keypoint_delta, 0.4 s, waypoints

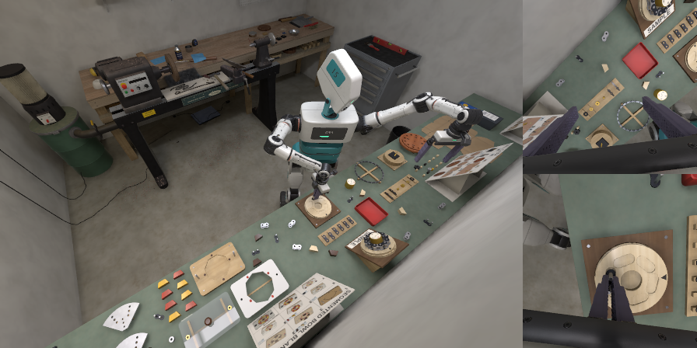R 324 1171 731, 0 100 0, 31 0 -95, 7. L 833 833 732, 0 100 0, -100 0 3, 128. Base. Camera 2095, -1 79 61, 100 1 0

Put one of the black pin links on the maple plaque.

R500505500502500495499500504 B499500500
